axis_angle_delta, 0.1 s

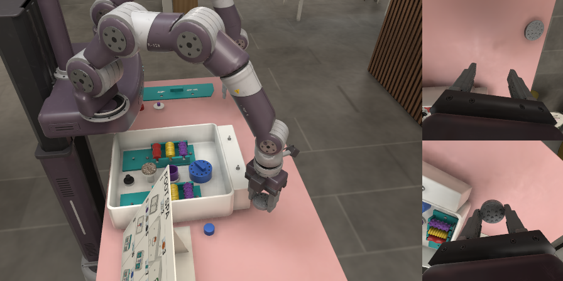R 455 -393 918, 0 1 -100, 64 -77 0, 51. L 479 130 906, -1 -1 -100, 97 -24 -1, 70. Base. Camera 244 -954 1637, 10 75 -66, 99 -13 0

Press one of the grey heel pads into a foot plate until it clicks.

right position: 0.0 0.0 0.0; rotation: 0.18 0.98 -0.06 0.1; gripper: 4.1
left position: 3.8 2.6 -0.9; rotation: -0.01 -0.21 -0.98 2.3
base: 0.0 0.0 0.0
